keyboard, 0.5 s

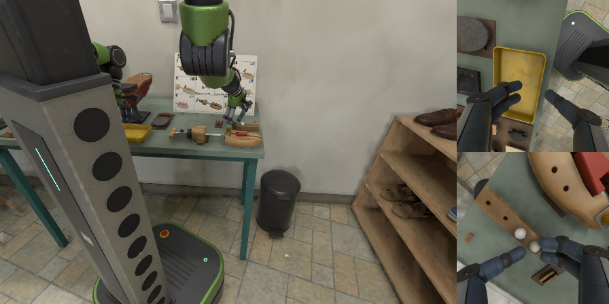R 45 434 884, 2 100 3, -69 3 -72, 18, tips 0 -18 130, 12 17 130, -12 17 130. L -393 384 750, 1 98 17, 0 17 -98, 36, tips 0 27 145, 12 -25 146, -12 -26 146. Base. Camera 1265, 1 56 83, 100 -2 0

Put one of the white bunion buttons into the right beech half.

R> f5 w1 x1
